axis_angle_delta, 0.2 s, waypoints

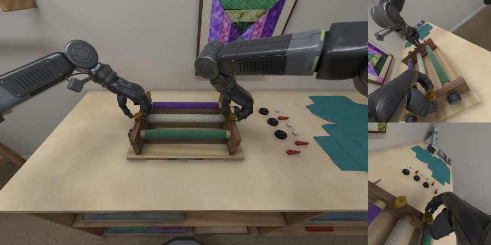R 525 -174 130, 0 0 -100, -6 -100 0, 29, tips 15 24 124, 24 68 125, 6 69 125, -10 40 66, -22 39 59. L 526 168 130, -1 0 -100, -6 100 0, 30, tips 15 -24 124, 24 -69 125, 6 -69 125, -10 -40 66, -22 -39 59. Base. Head 0 36. Camera 153 2 462, 71 0 -70, 0 -100 0

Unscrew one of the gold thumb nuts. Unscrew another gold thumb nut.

right position: 0.1 0.0 0.0; rotation: 0.00 0.00 -1.00 20.0; gripper: 2.2; thumb: 0.0 0.4 0.0; index: 0.0 -0.5 0.0; middle: 0.0 -0.5 0.0; ring: 0.0 0.0 0.0; little: 0.0 0.0 -0.1
left position: 0.1 -0.1 0.0; rotation: -0.01 0.00 -1.00 20.6; gripper: 1.9; thumb: 0.0 -0.6 0.0; index: 0.0 0.4 0.0; middle: 0.0 0.5 0.0; ring: 0.0 0.0 0.0; little: 0.0 0.0 0.0
base: 0.0 0.0 0.0
